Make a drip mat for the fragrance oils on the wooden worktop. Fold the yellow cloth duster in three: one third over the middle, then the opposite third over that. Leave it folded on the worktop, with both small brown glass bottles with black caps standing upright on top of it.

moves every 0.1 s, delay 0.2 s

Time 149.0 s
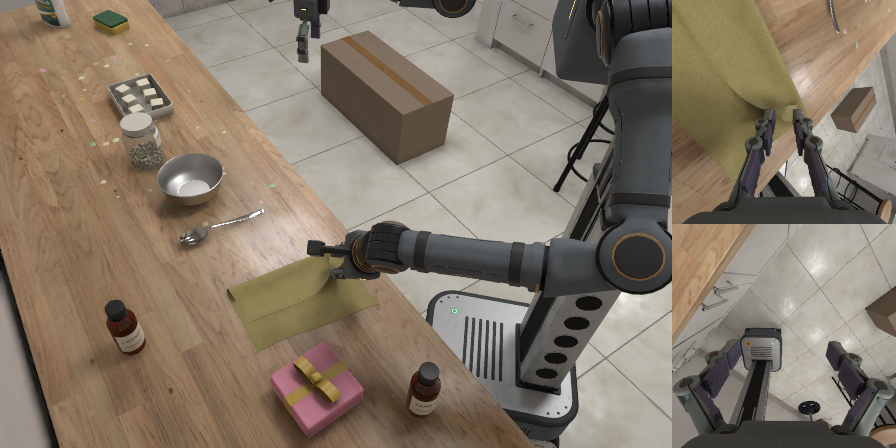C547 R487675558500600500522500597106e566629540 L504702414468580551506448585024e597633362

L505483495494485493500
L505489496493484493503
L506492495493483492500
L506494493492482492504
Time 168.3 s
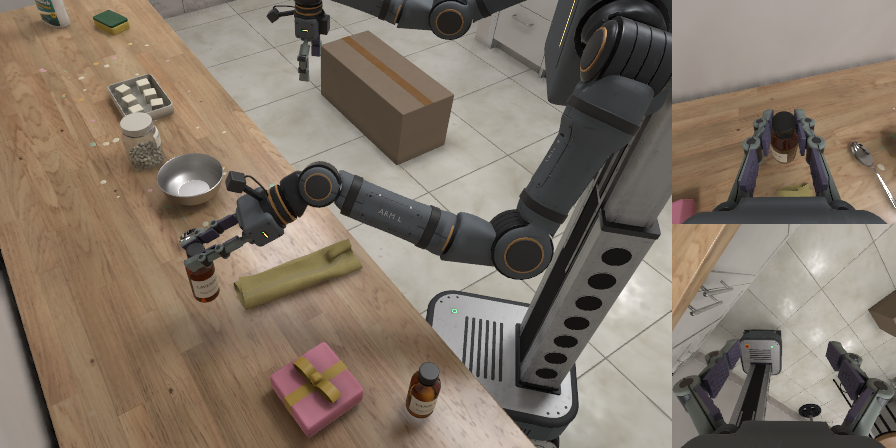C547 R487687558500600500522500597106e566641540 L448671397413542475472500596027e575663392

L538517523500504500500
L523521514
L510523507
L503521502
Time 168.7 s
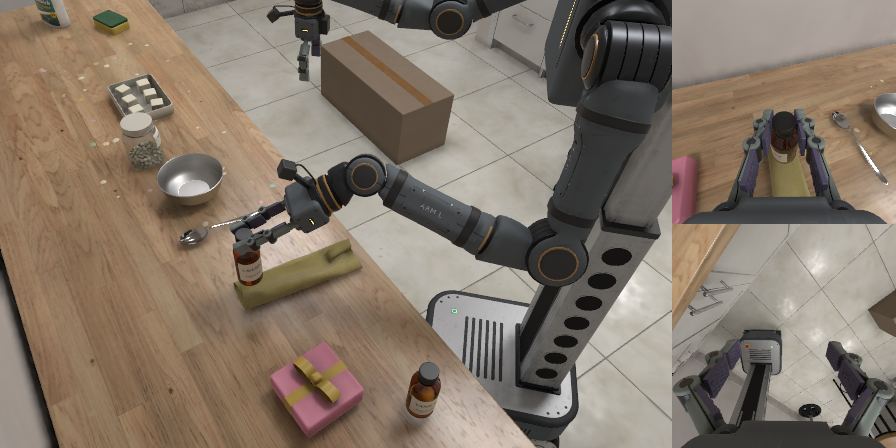C547 R487687558500600500522500597106e566641540 L465675407412542479477500597027e590668393

L501516501
L502510500
L502506500
hold
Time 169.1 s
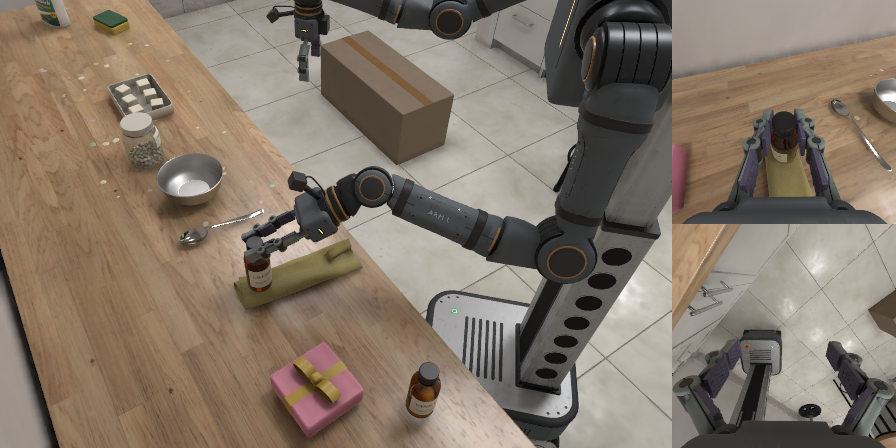C547 R487687558500600500522500598106e566641540 L467683409412542480478500597027e595669396

L502501500500500500528
hold
hold
hold
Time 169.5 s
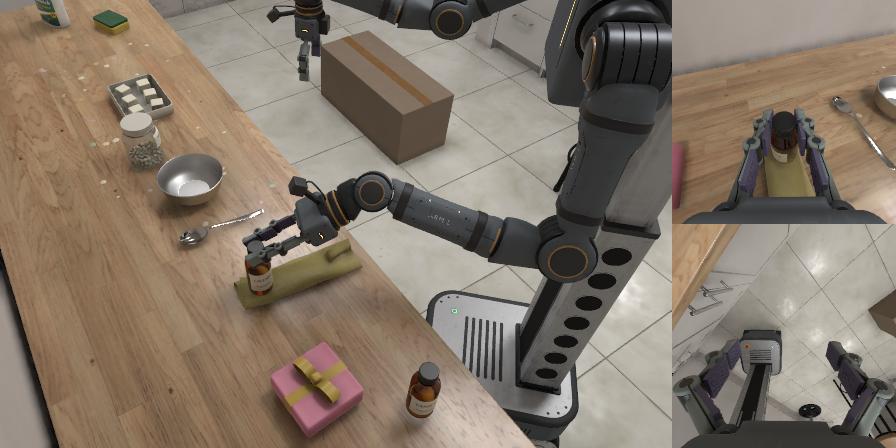C547 R487687558500600500522500598106e566641540 L467685408412542480478500597028e595669397

hold
hold
hold
hold
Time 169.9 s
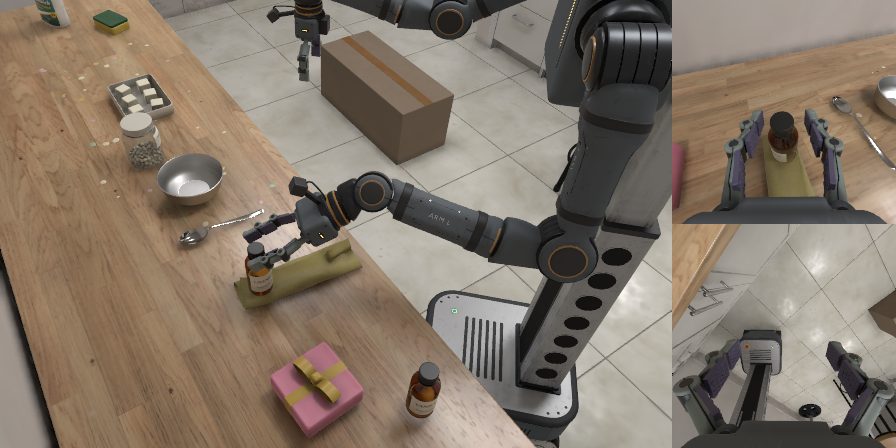C547 R487687558500600500522500598106e566641540 L467685409412542480478500597056e595669397

L511491503500500500506
L520484505
L528478506
L528476504
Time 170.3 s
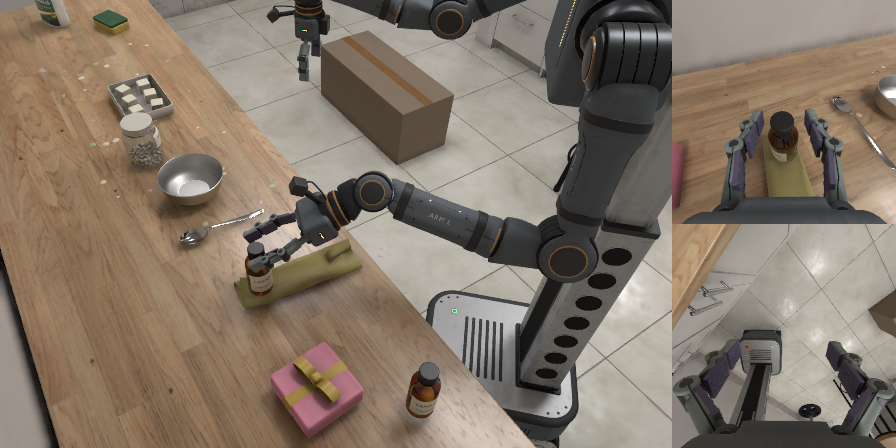C547 R487687558500600500522500597106e566641540 L468684409412542480478500597056e596669396

L521472493499497501500
L512469479499493502500
L512471467498487503500
L519477462497483504500
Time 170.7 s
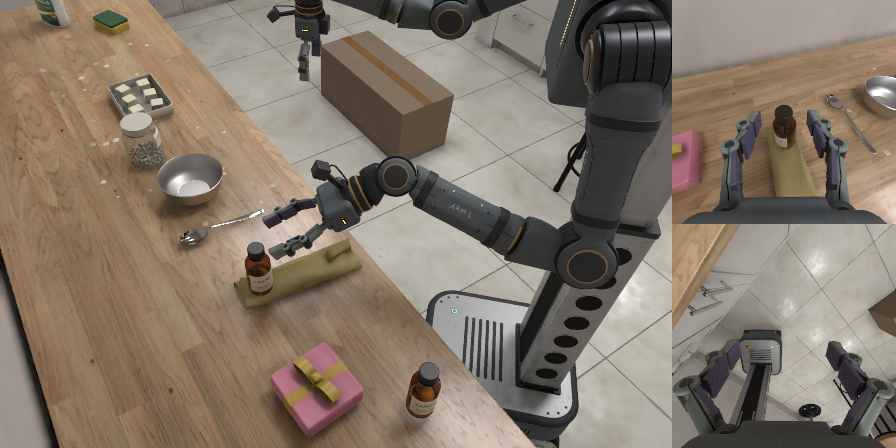C547 R487687558500600500522500597106e566641540 L477676410412542479477500597062e601668392

L532486463496480505500
L543493466495479505500
L550499470495478505500
L553503471495478505500
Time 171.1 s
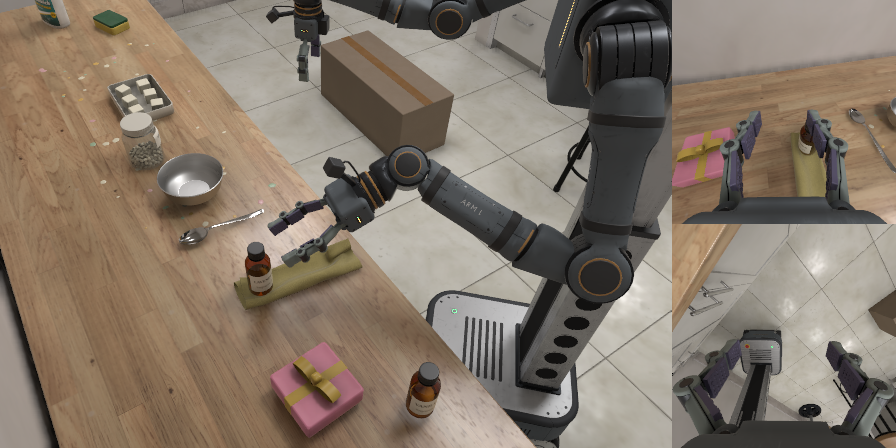C547 R486687558500600500522500598106e566641540 L483668397415538463460502592062e602663381

L554506472496478505500
L555509472496478505500
L554510472496477505500
L554512472496477504500
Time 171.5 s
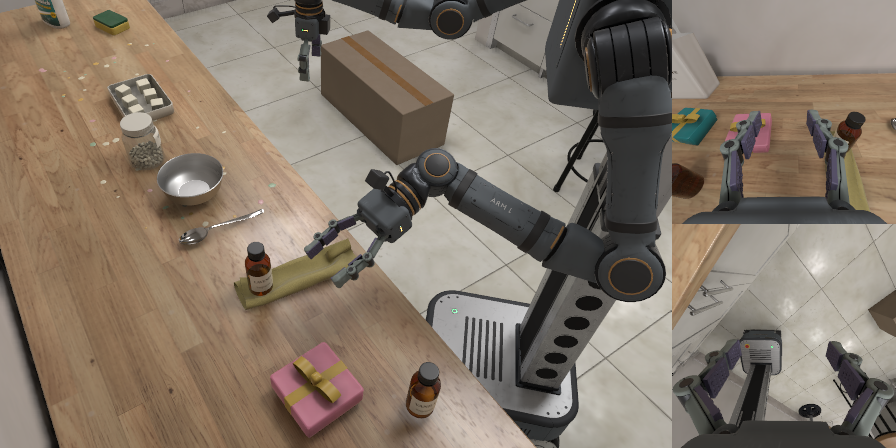C547 R487687558500600500522500597106e566641540 L501669387426531441438503579062e614662382

L553512471496478504500
L552512470496478504500
L549513468495478504500
L547513468496479504500
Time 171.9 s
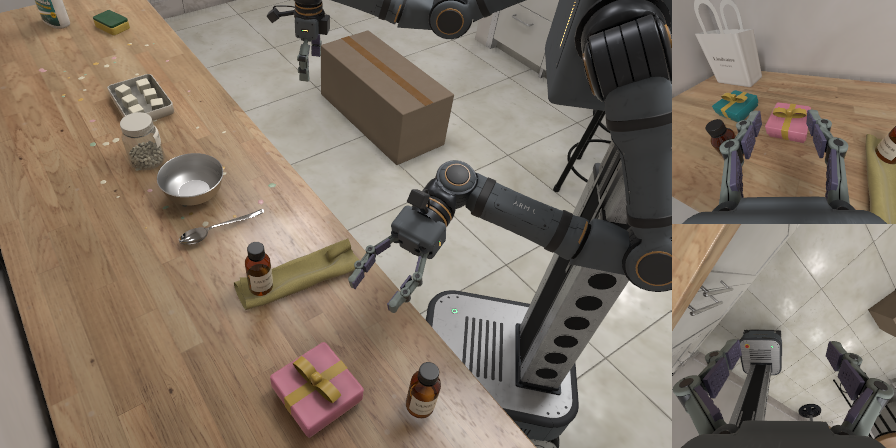C547 R487687558500600500522500598106e566641540 L519674377442525422420502560062e626661387

L541511470497483503500
L533508474498489502500
L520505483
L510502492499497500500
